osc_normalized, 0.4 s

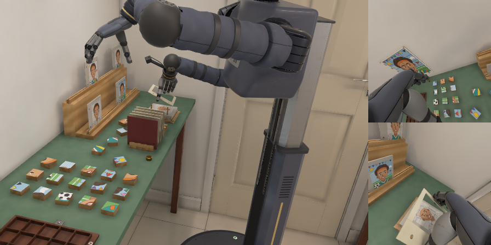R 297 -469 900, 22 -5 -97, -27 -96 -1, 96, tips 15 -22 117, 21 113 120, 4 110 124, -12 112 119, -28 104 102. L 508 -30 1182, 0 0 -100, -100 0 0, 96, tips 15 12 123, 21 -106 124, 4 -106 125, -13 -107 122, -28 -104 102. Base. Camera 466 1025 1470, -17 -89 -42, -98 15 8

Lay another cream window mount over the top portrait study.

[-0.015, -0.141, -0.099, 0.086, 0.371, -0.079, -1.00, 0.000, 0.000, 0.000, 0.000, 0.000, 0.000, 0.000, 0.000, 0.000, 0.000, 0.000, 0.000, 0.000, 0.000, 0.000, 0.000, 0.000, 0.000, 0.000, 0.000, 0.000, -1.00, 0.000, 0.000, 0.000, 0.000, 0.000, 0.000, 0.000, 0.000, 0.000, 0.000, 0.000, 0.000, 0.000, 0.000, 0.000, 0.000, 0.000, 0.000]
